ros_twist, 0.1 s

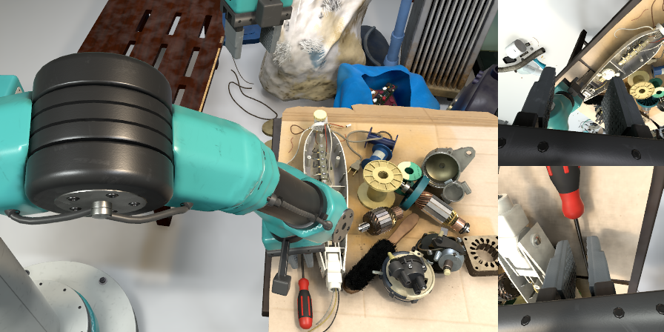R 678 -74 37, 25 0 -97, -97 4 -25, 16. L 593 145 324, -12 -7 -99, 90 41 -14, 50. Camera 579 -504 807, 1 64 -77, 100 -2 0

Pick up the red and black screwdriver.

right_twist: {linear: {x: 0.000, y: 0.000, z: -0.005}, angular: {x: 0.00, y: 0.00, z: 0.00}}
right_gripper: {position: 0.016}
left_twist: {linear: {x: 0.000, y: 0.001, z: 0.000}, angular: {x: 0.00, y: 0.00, z: 0.00}}
left_gripper: {position: 0.050}
